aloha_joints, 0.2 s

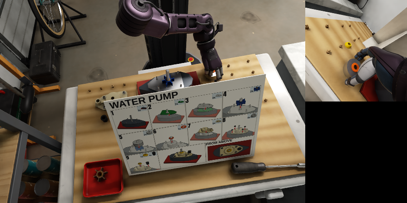R joints 90 22 -122 117 34 -71 112, 455 -13 30, 0 0 -100, 100 5 0, 67, tips 12 -1 104, 20 79 105, 6 79 105, -9 34 55, -18 33 50. Torso joints 695. Base. Camera 850 -339 737, -46 7 -88, 35 93 -11
[1.567, 0.388, -2.134, 2.039, 0.602, -1.242, 1.962, 0.83, 0.012, -0.001, 0.104, 0.020, 0.079, 0.105, 0.006, 0.079, 0.105, -0.009, 0.034, 0.055, -0.018, 0.033, 0.050, 0.695, 0.000, 0.000, 0.000]

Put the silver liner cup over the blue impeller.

[1.568, 0.388, -2.134, 2.039, 0.602, -1.243, 1.962, 0.53, 0.012, 0.012, 0.104, 0.020, 0.067, 0.105, 0.006, 0.067, 0.105, -0.009, 0.035, 0.054, -0.018, 0.033, 0.050, 0.695, 0.000, 0.000, 0.000]
